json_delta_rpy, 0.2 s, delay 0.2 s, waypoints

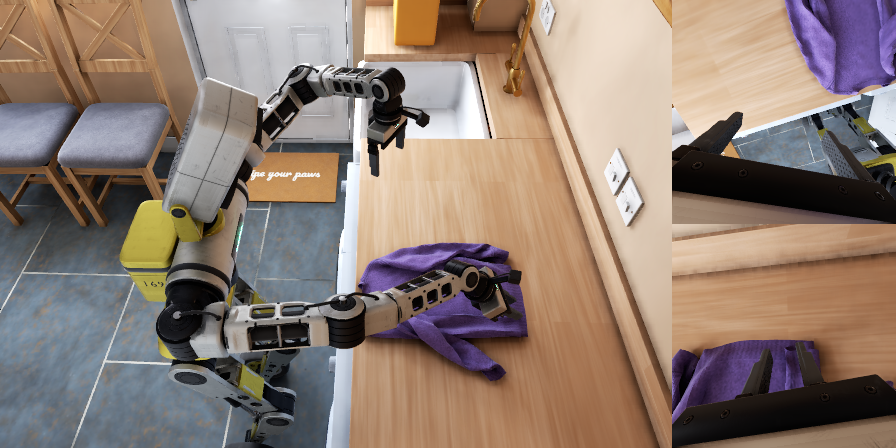R 738 -40 961, 70 5 -71, 13 -99 6, 33. L 442 275 1153, 4 -3 -100, -54 -84 0, 110. Base. Camera 387 -644 1998, -6 64 -77, 100 4 -4

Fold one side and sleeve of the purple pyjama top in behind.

{"right": {"position": {"x": -44.2, "y": -27.5, "z": 41.0}, "rotation": {"roll": 1.3, "pitch": 8.7, "yaw": -5.4}, "grip": 0.46}, "left": {"position": {"x": -0.1, "y": 0.1, "z": 0.0}, "rotation": {"roll": 0.0, "pitch": 0.0, "yaw": 0.4}}}
